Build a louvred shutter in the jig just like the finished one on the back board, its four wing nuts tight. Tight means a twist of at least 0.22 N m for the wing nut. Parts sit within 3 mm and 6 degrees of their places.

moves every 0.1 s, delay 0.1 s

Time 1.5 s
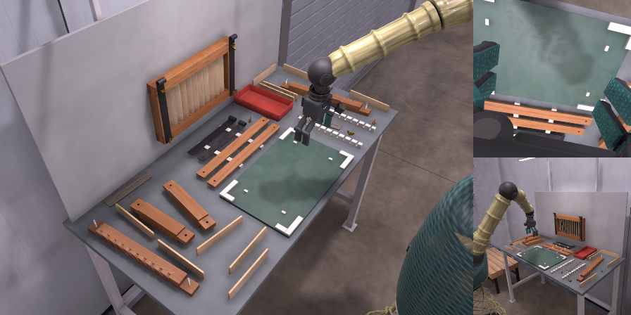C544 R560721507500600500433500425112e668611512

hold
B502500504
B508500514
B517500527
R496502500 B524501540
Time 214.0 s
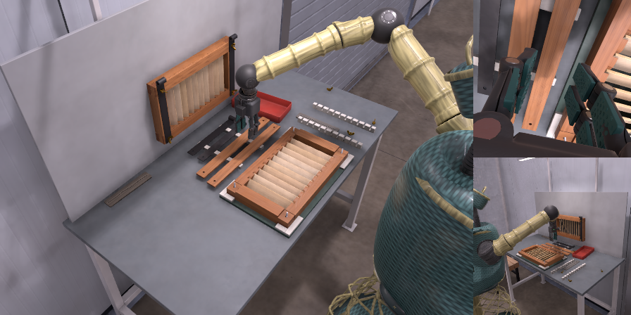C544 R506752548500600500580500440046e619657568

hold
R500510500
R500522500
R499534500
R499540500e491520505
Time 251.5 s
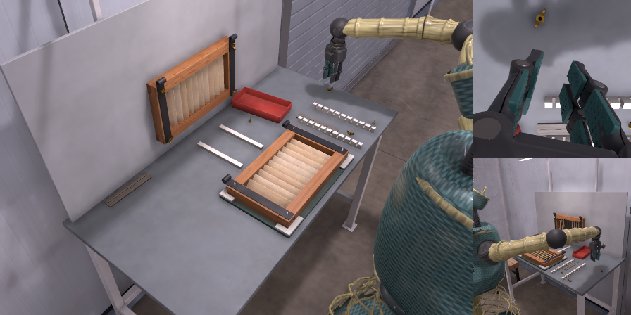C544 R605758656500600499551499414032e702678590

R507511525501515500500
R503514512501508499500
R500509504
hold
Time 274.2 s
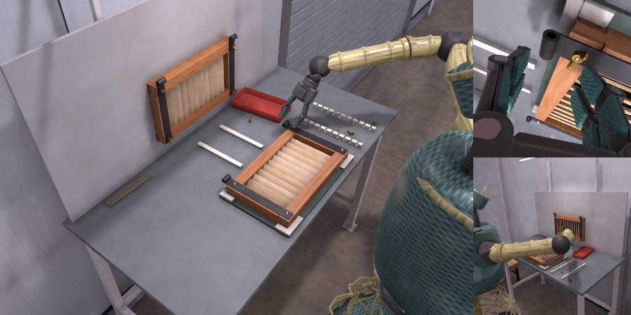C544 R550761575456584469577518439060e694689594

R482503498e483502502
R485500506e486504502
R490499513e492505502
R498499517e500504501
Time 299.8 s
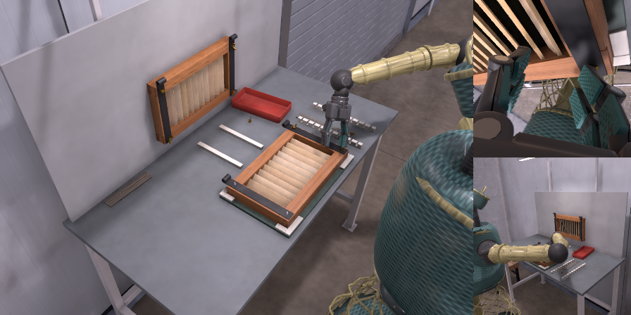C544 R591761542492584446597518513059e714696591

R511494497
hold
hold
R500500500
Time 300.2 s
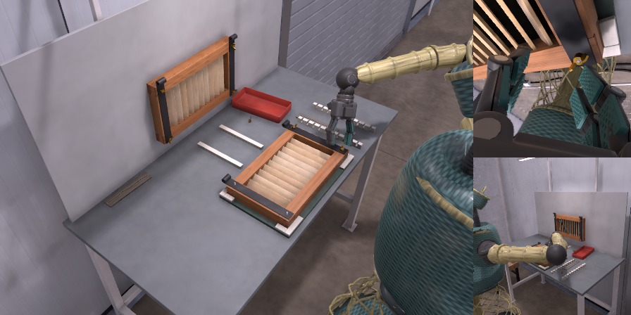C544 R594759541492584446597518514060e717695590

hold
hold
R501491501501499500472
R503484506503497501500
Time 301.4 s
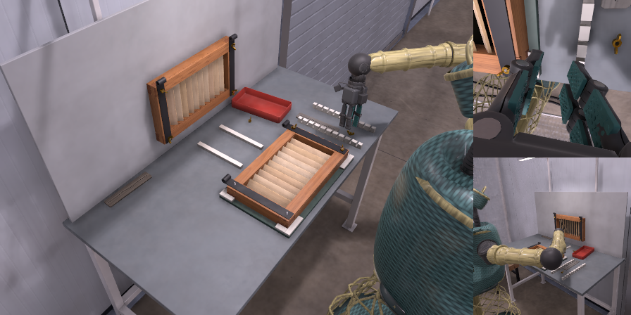C544 R610757569497598480574515566032e732695584

R519506533515481500500
R517510529513483499500
R511514519509489499500
R506516510505494499500
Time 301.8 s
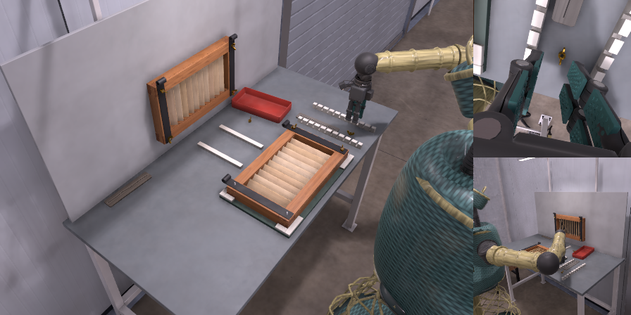C544 R617761582500600498556502583032e738698582

R502510504
hold
hold
hold
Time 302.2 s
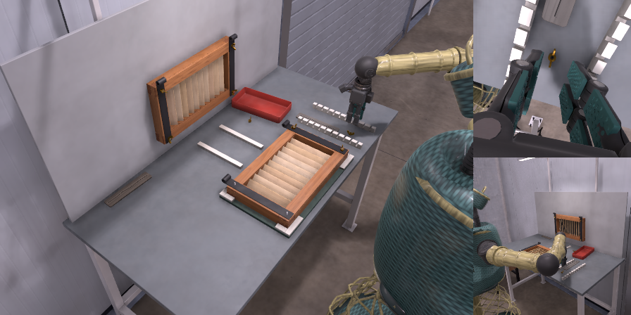C544 R618763583500600500554500584032e738699582

hold
R499511500500500500484
R499522499
R500530499
R500532500
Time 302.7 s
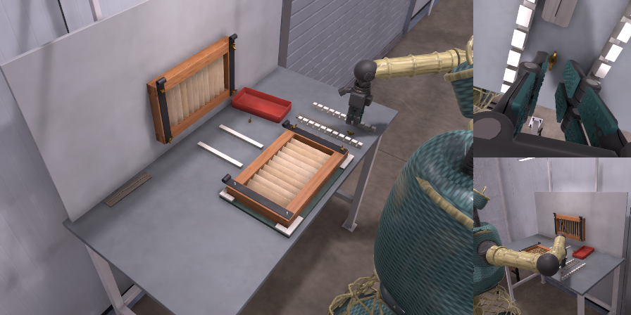C544 R617770583500600500554500584016e737700583

R500527500e498510502
R500519499
R500510499
hold
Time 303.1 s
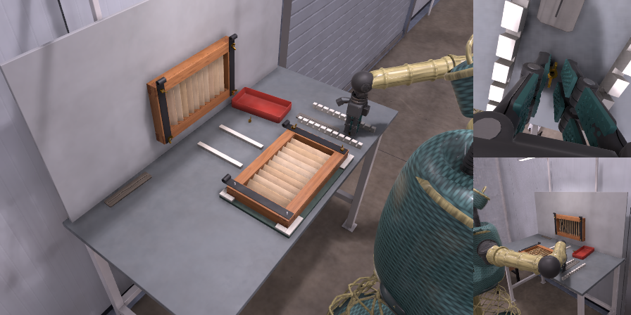C544 R617781583500600499554500584016e736703583

hold
R500499500501500500484
hold
hold
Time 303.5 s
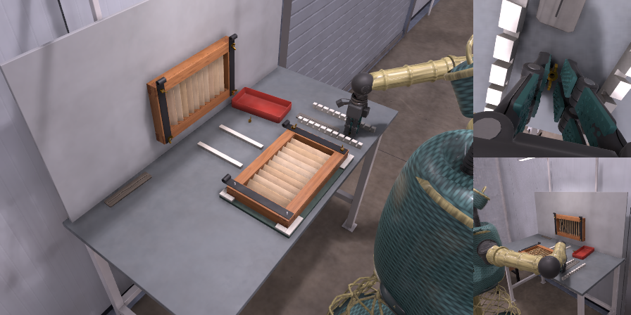C544 R617781583500600500554500584003e736703583

hold
hold
hold
R499487499
R499473499
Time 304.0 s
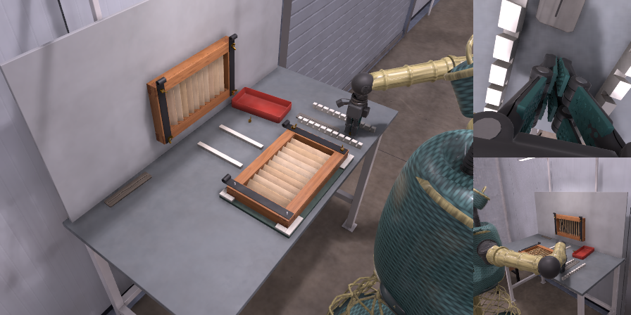C544 R617781583500600500554500584003e737703583

R499460498
R497454496499500500500
R489458484e493487502
R480467471e480488508
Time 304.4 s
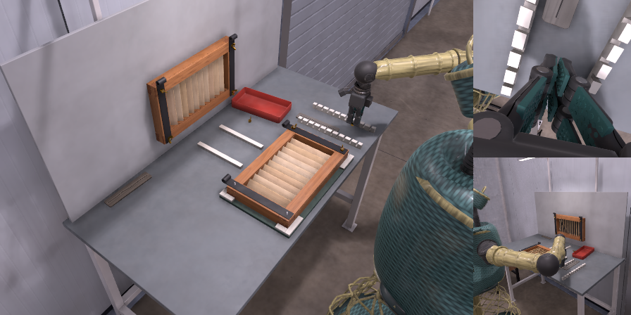C544 R616763581499600500554501584003e736697582

R474481461
R470494456
R469500453500500500500
R468500453e456486513
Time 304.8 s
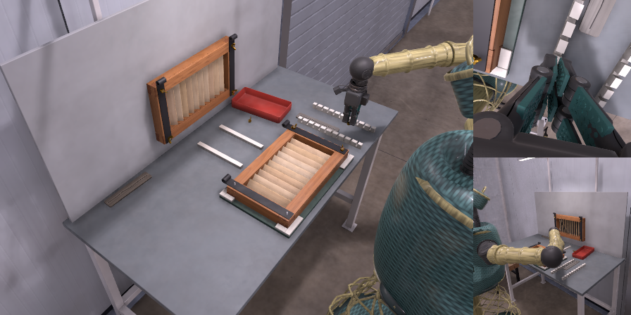C544 R605756564500600500554500584003e721690588

R469500453e452487511
R469500453e451487510
R469499453e449486508
R469500454e445486505
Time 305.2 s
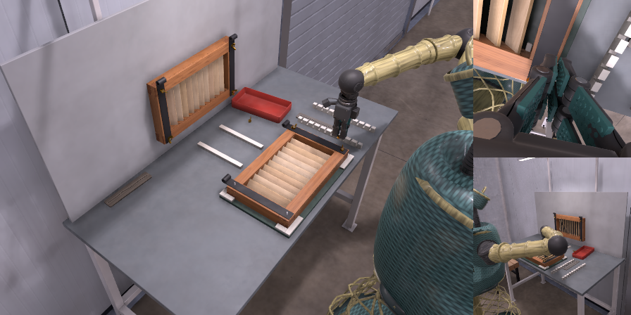C544 R592756544500600501554499584003e698684592

R469501453e443487503
R469500453e441488500
R469500453e441488497
R469500453e439489493
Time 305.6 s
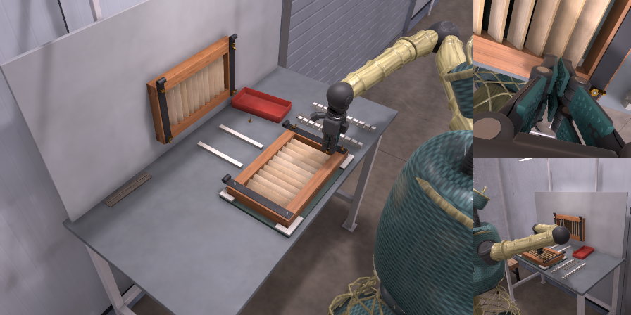C544 R579756523500600501554499584003e672677592

R469500453e439490490
R469500454e440491487
R469500453499499501500e441492484
R469500453e442494481
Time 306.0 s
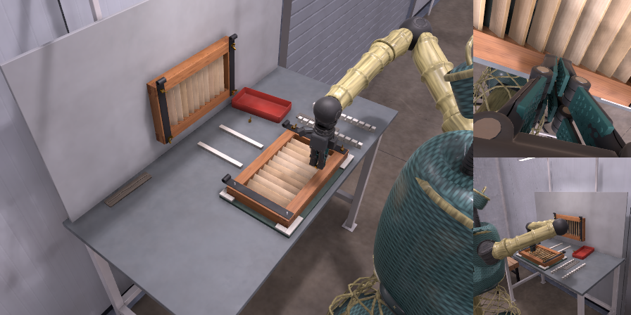C544 R565756503500600501554499584003e644673586

R469500454e443495478
R469500454e444494474
R469500454e447495472
R470500454e449499471
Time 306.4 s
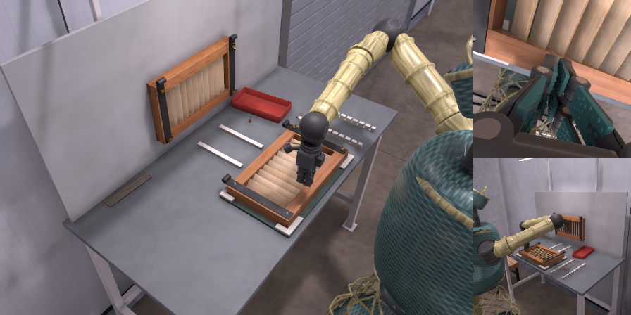C544 R552756482500600500554499584003e619670574

R472504456e452501470
R475509462e459503473
R483513475e472507482
R492516488e484509491
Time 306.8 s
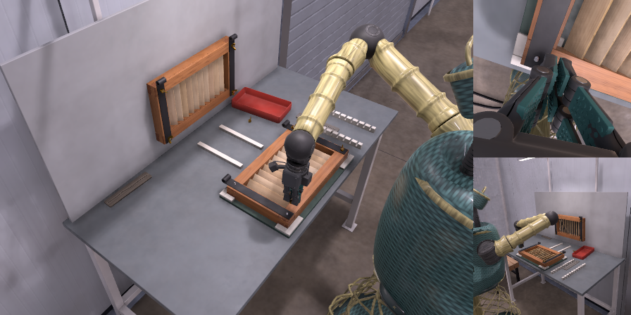C544 R541759464500600500553500585003e602671563

R497511496e493507497
R499503499e498503499
hold
hold
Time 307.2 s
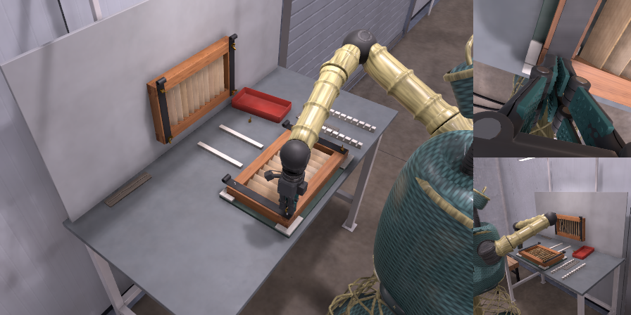C544 R539762462500600500554500584003e600673562

R500502501
R500504501500500499500
R500505500
R500504500
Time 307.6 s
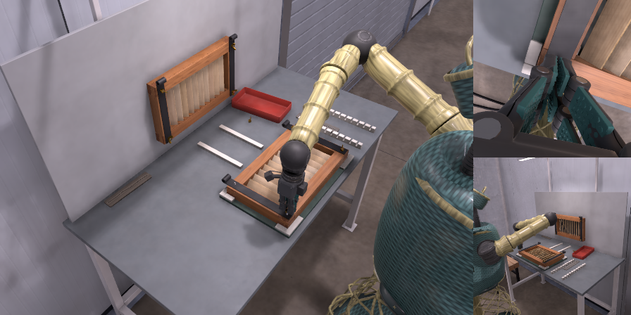C544 R539763463500600500554500584003e599674562

R500504500
R500504500
R500504500
hold
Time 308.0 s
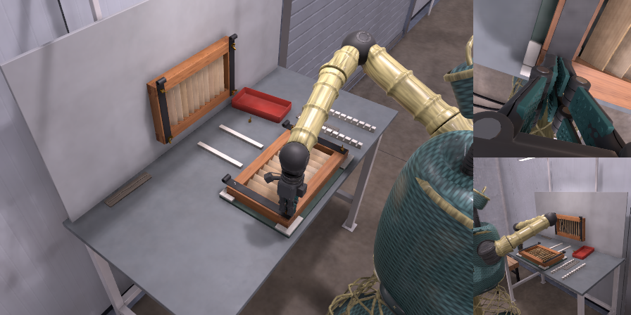C544 R539765463500600500554500584003e599674562

hold
R500501499500520500500e499496497
R500501499500540500500e499489494
R500501499500547500500e500486494
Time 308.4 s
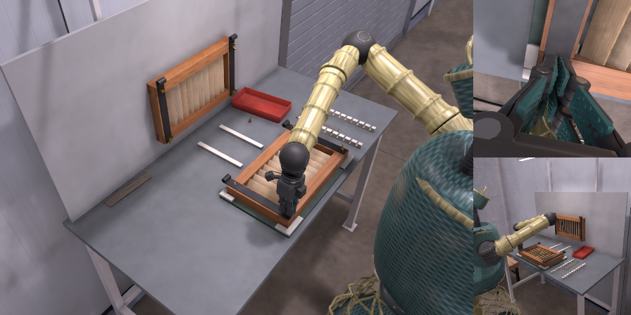C544 R539765463500600500576500565003e599672561

R500501499500548500500e500485493
R500501499500548500500e500484492
R500501499500545500500e500485492
R500499499500528500500
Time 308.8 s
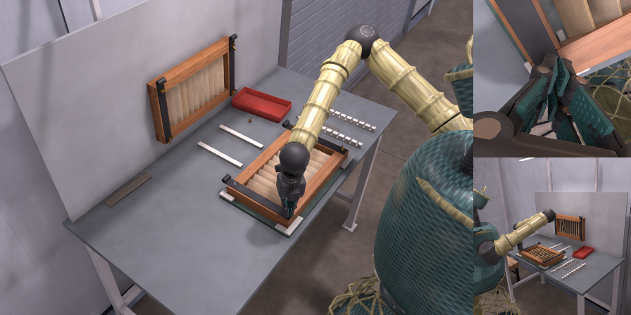C544 R539765463500600500600500499003e600665558

R500498499
hold
hold
R500498500500500500518
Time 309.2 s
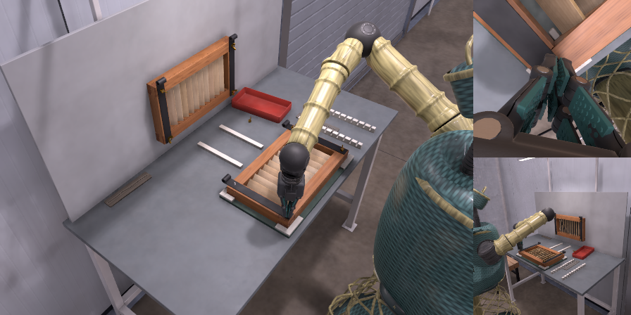C544 R539765463500600500600500491003e600663558

R500498500500500500540
R500494500500500500540
R500492500500496500531
R500493500500478500500e502507505
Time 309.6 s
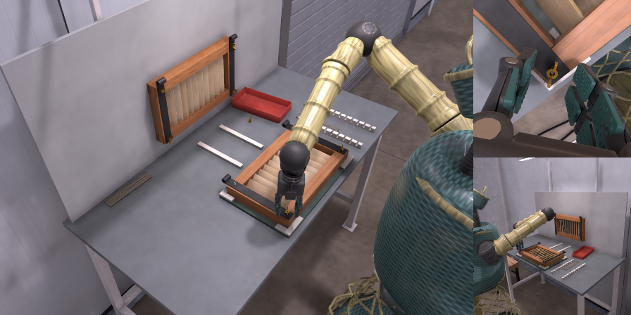C544 R539763463500600500600500493058e600662558

R500497500500459500500e499517507
R500499500500452500500e498519508
R500499500500450500500e498518507
R500499499500449500500e498517506
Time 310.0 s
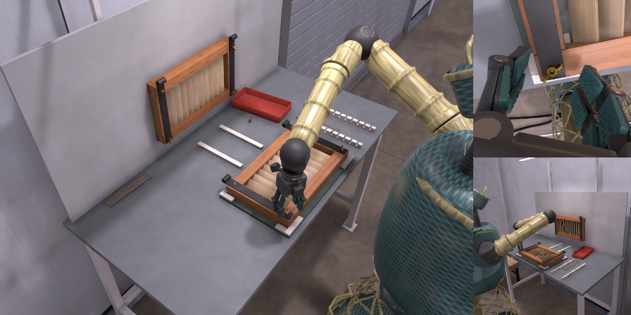C544 R539762463500600500581500558060e600670561

R500499499500449500500e498517505
R500499500500450500500e499516505
R500499500500450500500e499515505
R501499498499463498500
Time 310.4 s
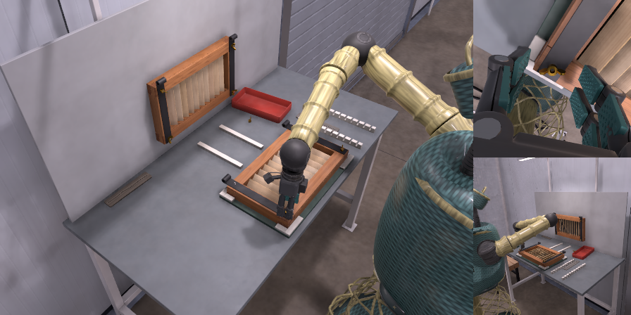C544 R539761463500600500517500599060e600677564

R501498496498483494500
R503498493497496490500
R504498490496499488500e489514495
R504498488495498486500e486518494
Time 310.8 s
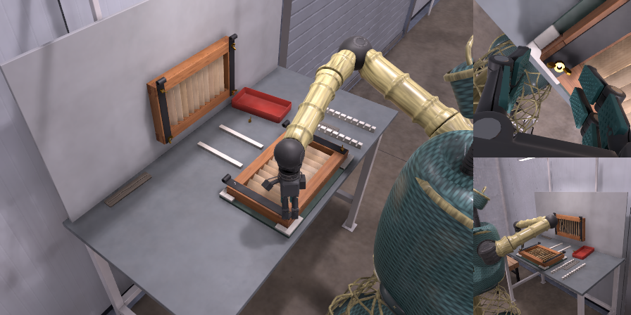C544 R541760460514599496501504600060e596681563

R504497488494498484500e485516492
R504497488494499484500e485516491
R505497487495499484500e485518491
R505498489495499485500
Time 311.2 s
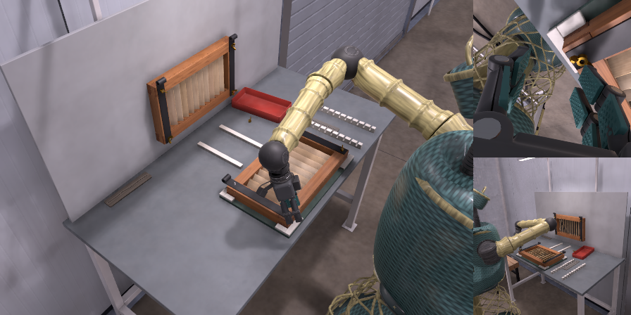C544 R543759454537592489500512599060e590689559

R504498490495498486500
R503502492496499490500
R502508495497500494500
R496508497499500497500
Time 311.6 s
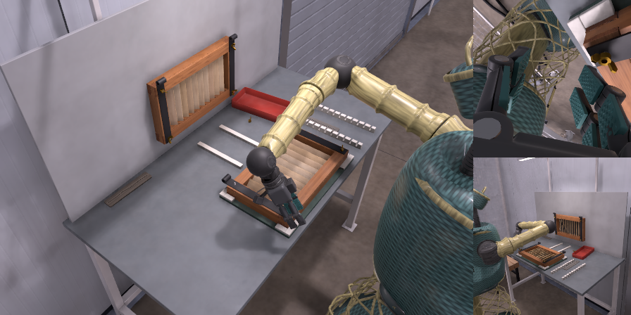C544 R544760451551584484501518598060e586695557

R488504497
R483500502
R484499509e499504500
R491496515
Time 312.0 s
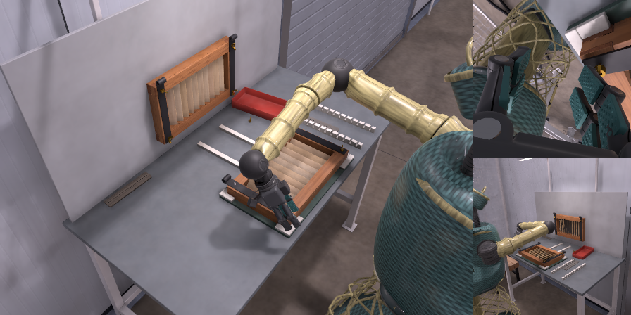C544 R538761452552584484502518598059e584696555

R501493518
R510496515
R516505508
R517508498
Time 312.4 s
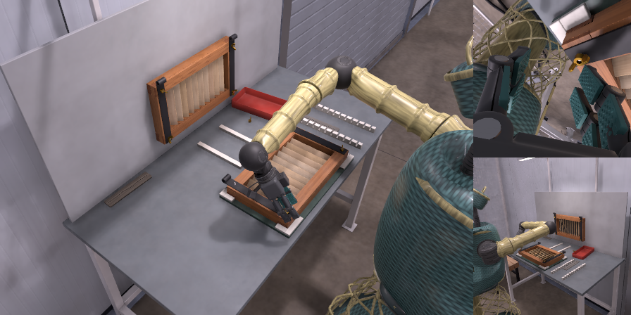C544 R542760458552584484501518598060e589695559

R514504490
R507500484e494504495
R498499482e489504490
R490500485
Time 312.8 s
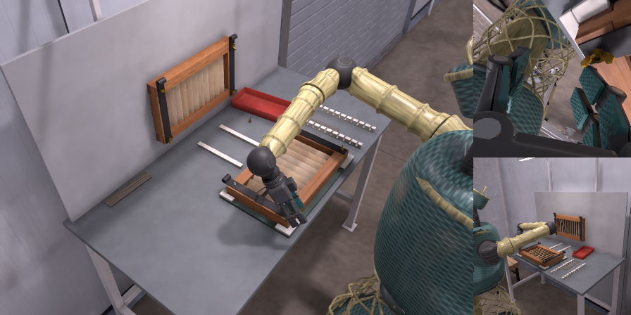C544 R545761453552584484501518598060e587696558

R484501491
R483500500
R484498509
R491496515
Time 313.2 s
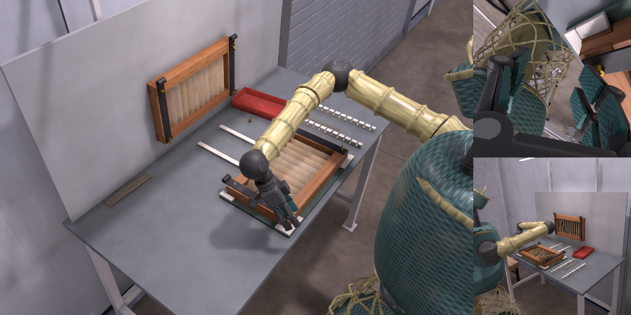C544 R538761452552584484502518598059e584696555

R501493518
R510496515e512500512
R516505508
R517508498
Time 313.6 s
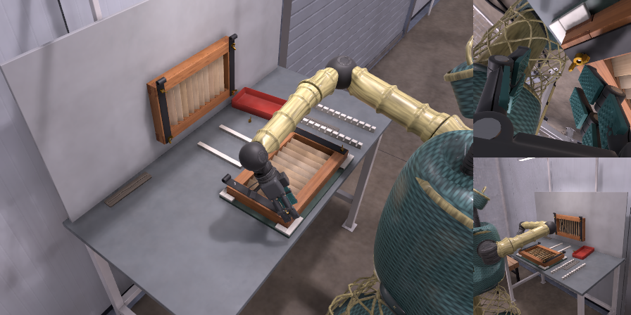C544 R542760458552584484501518598060e589696559

R514504489
R506501484
R498500482
R490499485
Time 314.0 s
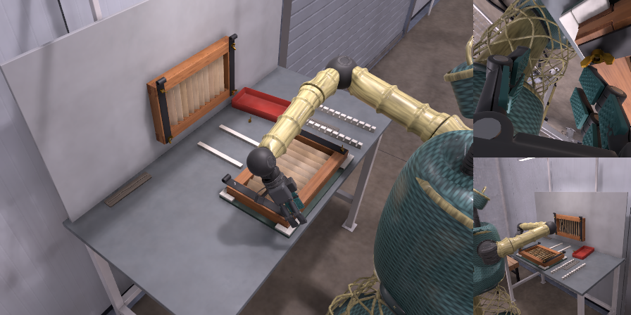C544 R545761453552584484501518598060e587695557

R484500491e489507490
R483500501e494507495
R485499510
R492496515
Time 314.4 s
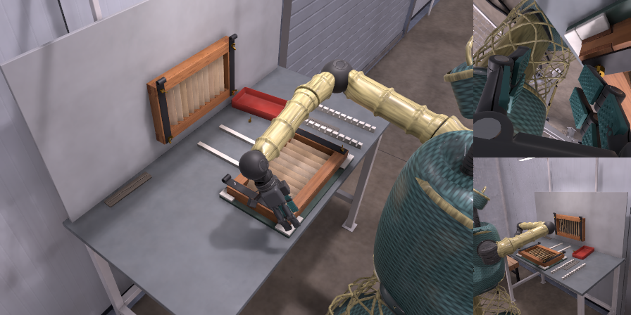C544 R538761452552584484502518598059e584697555

R501492518
R504493514
R503497506
hold
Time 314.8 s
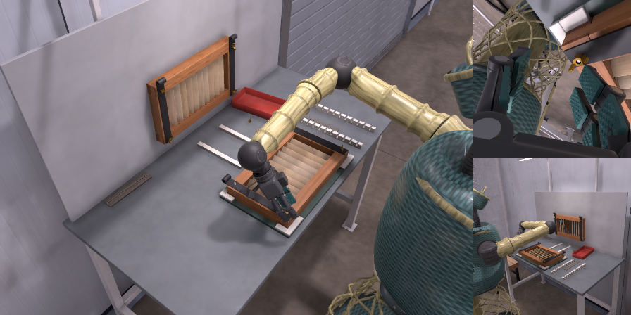C544 R539758458552584484501518598060e587695558

hold
R501501500
R508505501
R515509501
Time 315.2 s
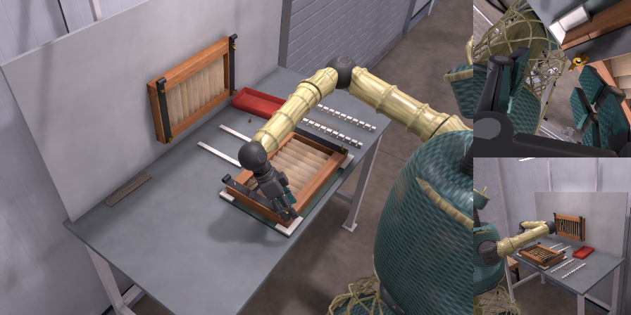C544 R540760458552584484501518598060e588695559

R516507495
R512502488e498504499
R503500483
R495500482
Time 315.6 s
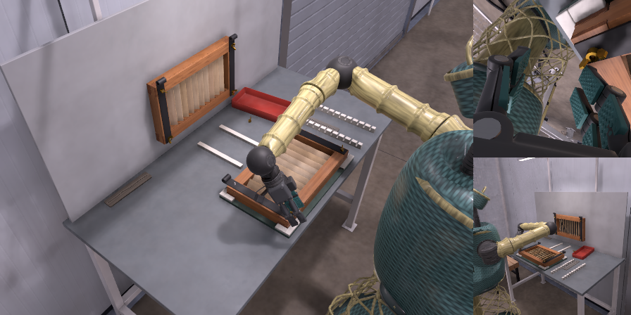C544 R545761454552584484501518598061e587696558

R488500487
R483499495
R483499505
R486498512
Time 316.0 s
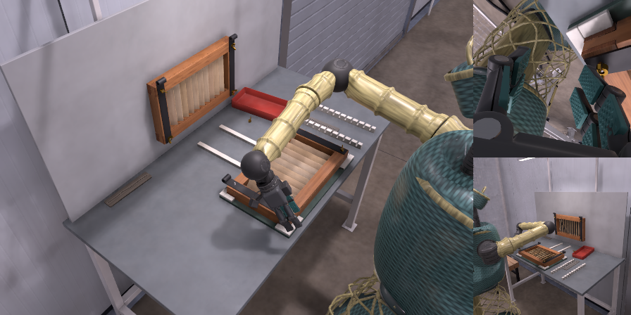C544 R539761451552584484502518598059e584696554

R496494517e508500508
R505493517
R513500512
R517507504
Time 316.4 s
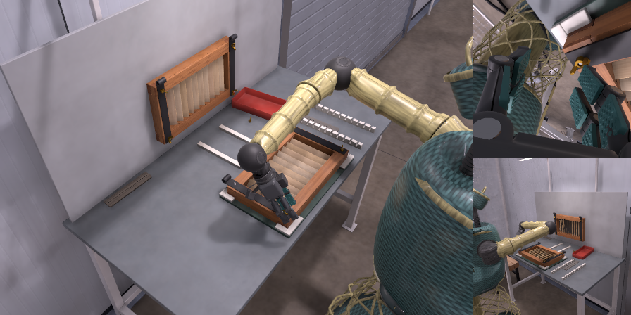C544 R541760458552584484501518598060e588695559

R515507495
R511503487
R504500483e492503493
R496499482
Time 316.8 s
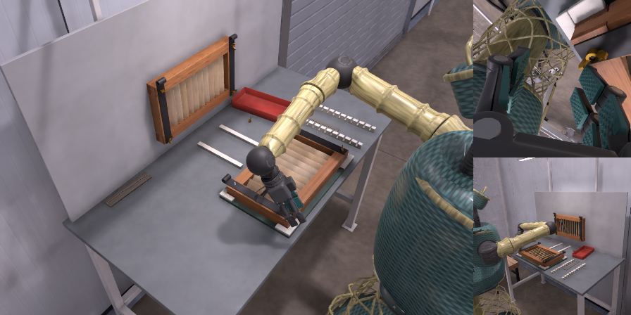C544 R545761454552584484501518598061e587696558

R487500487
R483500495
R483499505
R486498512499499500500
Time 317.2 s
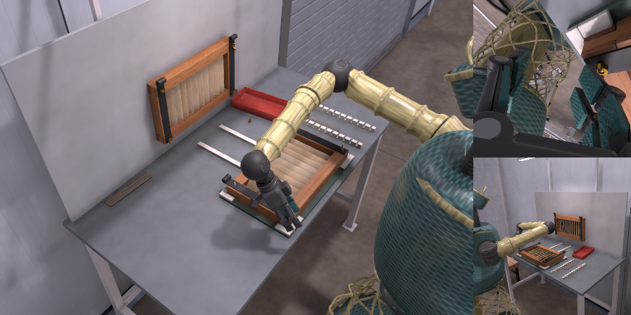C544 R539761451552584484502518598059e584696554

R495495517
R505493517e512498512
R513499512e512500512
R517508504e509505510
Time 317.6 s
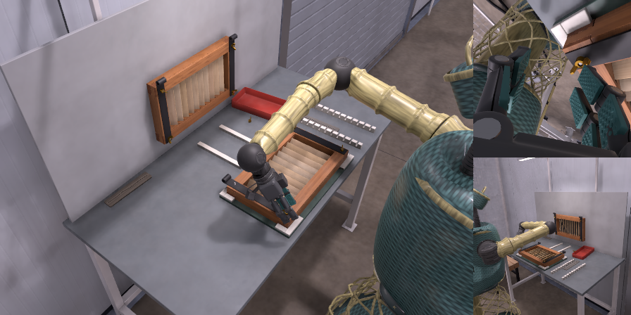C544 R540760458552584484501519598060e588696559

R515507495
R512502487
R504500483
R495500483
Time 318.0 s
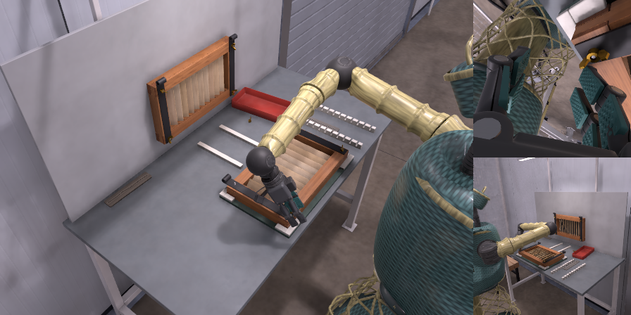C544 R545762454552584484501518598061e587696558

R487500488
R483500495
R483499505e496503496
R486497512e502504503
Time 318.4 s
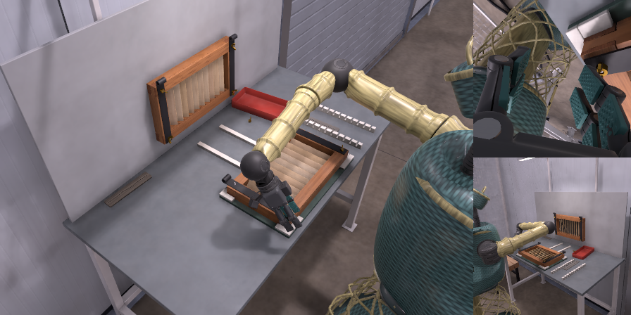C544 R539761452553584484501518598059e584696554

R495494517
R505493517
R513501511
R517508503
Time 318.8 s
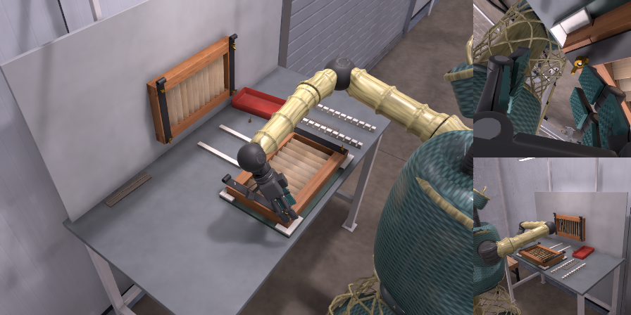C544 R540760458552584484501519598060e588696559

R516507495
R512502488
R503500483e492501492
R495500482e489504490
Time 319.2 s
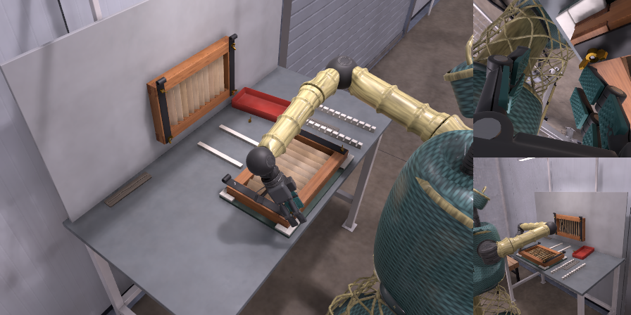C544 R545762454552584484501518598061e587696558

R487500487e489504490
R483500495e490502490
R483499505e496502496
R486497511
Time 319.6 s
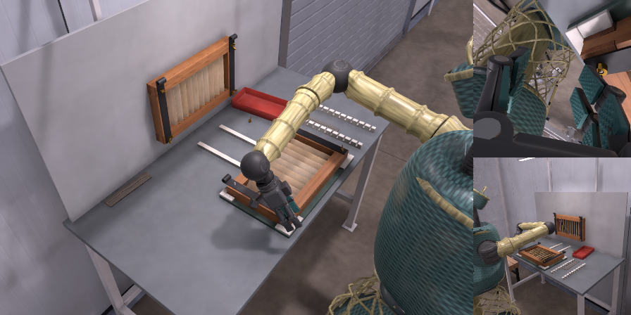C544 R539761452553584484501518598059e584697555

R495495516
R505493518
R513500512
R517508504
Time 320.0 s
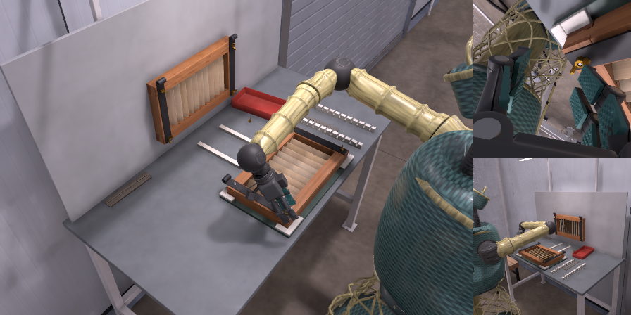C544 R541760458552584484501519598060e588696559

R515507495e504506505
R511502487
R503500483
R495499482
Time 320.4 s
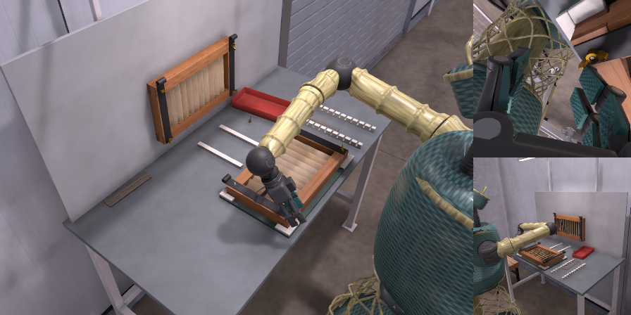C544 R545762454552584484501518598061e587697558

R488500487
R484500495
R483499505
R486498512
